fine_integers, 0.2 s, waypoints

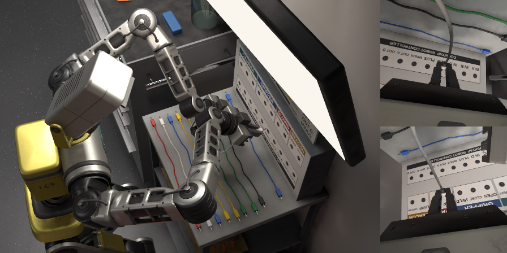R 563 -70 212, 74 7 -67, -9 100 0, 12. L 549 64 111, 74 9 -67, -12 99 0, 12. Base. Camera 123 -915 1603, 15 54 -83, 96 -28 -1
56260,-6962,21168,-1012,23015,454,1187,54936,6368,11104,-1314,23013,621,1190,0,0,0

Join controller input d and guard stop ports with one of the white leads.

58311,-6830,21065,-1072,22971,587,0,57031,6610,11003,-1199,23014,599,18,-7,-1,0
